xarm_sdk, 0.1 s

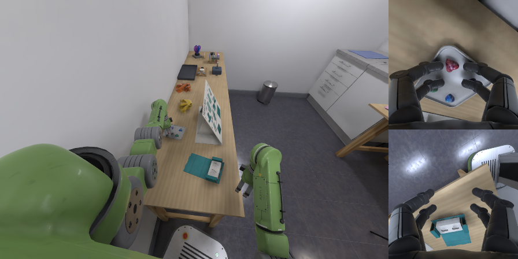R 419 -93 97, 0 0 -100, -98 18 0, 72, tips 18 -44 146, 18 44 146, -18 44 147, -18 -44 147. L 617 470 5, 8 -8 -99, 72 70 0, 33, tips 18 24 130, 18 -25 131, -18 -24 131, -18 24 130. Base. Head 24 47. Camera 106 35 739, 62 28 -74, 41 -91 0
right.set_servo_cartesian([419.2, -93.1, 97.1, -179.9, -0.2, -100.5])
right.set_gripper_position(487)
right.move_thumb(18.4, -43.8, 146.2)
right.move_index(18.4, 44.4, 146.4)
right.move_middle(-18.4, 44.1, 146.7)
right.move_ring(-18.4, -44.4, 146.6)
left.set_servo_cartesian([617.0, 470.0, 5.4, 179.9, 6.2, 134.1])
left.set_gripper_position(219)
left.move_thumb(18.5, 24.0, 130.5)
left.move_index(18.4, -24.5, 130.6)
left.move_middle(-18.4, -24.0, 130.7)
left.move_ring(-18.4, 24.3, 130.5)
base.move(0.0, 0.0, 0.0)
head.move(24.3, 47.2)

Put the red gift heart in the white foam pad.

right.set_servo_cartesian([419.2, -93.2, 97.0, -179.9, -0.1, -100.5])
right.set_gripper_position(488)
right.move_thumb(18.4, -44.4, 146.2)
right.move_index(18.4, 44.7, 146.4)
right.move_middle(-18.4, 44.6, 146.7)
right.move_ring(-18.4, -44.6, 146.6)
left.set_servo_cartesian([616.9, 469.5, 3.9, 179.8, 6.2, 134.2])
left.set_gripper_position(222)
left.move_thumb(18.5, 23.5, 130.7)
left.move_index(18.4, -24.6, 131.1)
left.move_middle(-18.4, -24.7, 130.7)
left.move_ring(-18.4, 25.0, 130.6)
